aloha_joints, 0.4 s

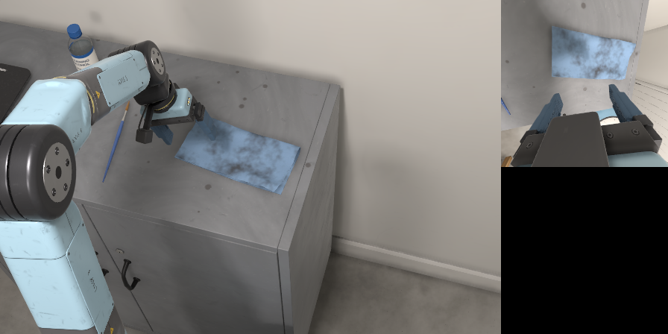R joints 55 11 -24 117 -15 50 11, 221 -518 1031, -26 -11 -96, -95 -16 27, 90. Camera -222 198 2132, 23 -51 -83, -95 -30 -7
[0.957, 0.195, -0.424, 2.049, -0.261, 0.872, 0.189, 0.95]

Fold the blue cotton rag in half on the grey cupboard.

[1.066, 0.125, -0.465, 2.047, -0.039, 0.960, 0.111, 1.00]
